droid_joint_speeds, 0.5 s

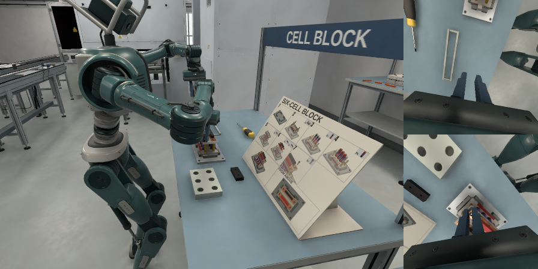R joints 72 47 -78 123 -101 96 17, 365 -158 97, 0 0 -100, -84 54 0, 8. L joints 106 47 -96 120 -77 90 -17, 375 160 202, 0 0 -100, -100 0 0, 20. Torso joints 430. Base. Camera 208 -950 484, 16 89 -42, 98 -18 -1

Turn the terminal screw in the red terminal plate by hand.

[-0.05, -0.02, 0.05, 0.00, -0.02, 0.04, 0.85, 1.00, 0.00, 0.00, 0.00, 0.00, 0.00, 0.00, 0.00, 0.82, 0.000, 0.000, 0.000, 0.000]
